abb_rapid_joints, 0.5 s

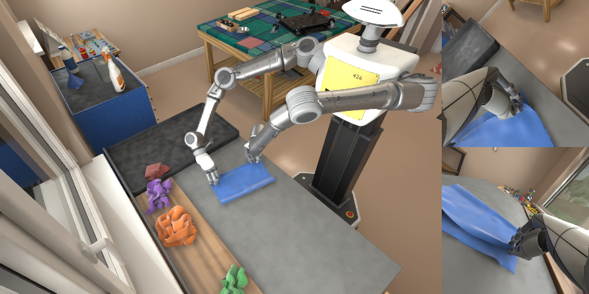R joints 60 50 -108 60 8 48 51, 654 -237 28, 5 32 -95, 14 94 32, 2, tips 18 46 135, 26 61 137, 6 66 135, -11 55 132. L joints 105 -9 -137 77 -21 11 132, 408 -206 29, 5 32 -95, 14 94 32, 0, tips 16 -38 134, 27 -52 135, 6 -53 136, -12 -52 131. Torso joints 790. Base. Camera 1027 448 1061, -37 -59 -72, -81 59 -7
T_ROB_R: MoveAbsJ [60.1,50.2,-108.3,59.5,8.4,48.5,50.9], vmax, fine, tool0;
T_ROB_R: g_MoveTo 1.7;
T_ROB_R: Set_thumb [17.7,45.8,134.9];
T_ROB_R: Set_index [25.6,61.5,137.0];
T_ROB_R: Set_middle [6.4,65.9,135.5];
T_ROB_R: Set_ring [-11.1,55.3,131.7];
T_ROB_L: MoveAbsJ [105.0,-9.3,-136.9,77.4,-21.5,11.4,132.4], vmax, fine, tool0;
T_ROB_L: g_MoveTo 0.0;
T_ROB_L: Set_thumb [16.5,-37.9,133.8];
T_ROB_L: Set_index [27.1,-52.0,135.1];
T_ROB_L: Set_middle [5.8,-52.5,136.4];
T_ROB_L: Set_ring [-11.5,-51.7,131.3];
Set_torso [789.8];
Set_base [0.0,0.0,0.0];

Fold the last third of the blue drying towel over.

T_ROB_R: MoveAbsJ [59.0,49.9,-108.0,57.7,9.1,50.6,49.9], vmax, fine, tool0;
T_ROB_R: g_MoveTo 0.0;
T_ROB_R: Set_thumb [20.5,70.2,124.2];
T_ROB_R: Set_index [22.3,44.9,130.6];
T_ROB_R: Set_middle [6.1,58.7,132.4];
T_ROB_L: MoveAbsJ [104.9,-11.0,-136.9,74.9,-23.1,13.2,135.0], vmax, fine, tool0;
T_ROB_L: Set_thumb [18.5,-58.8,125.9];
T_ROB_L: Set_index [21.2,-39.6,129.6];
T_ROB_L: Set_middle [6.2,-45.1,132.1];
T_ROB_L: Set_ring [-11.5,-51.6,131.2];
Set_torso [787.5];
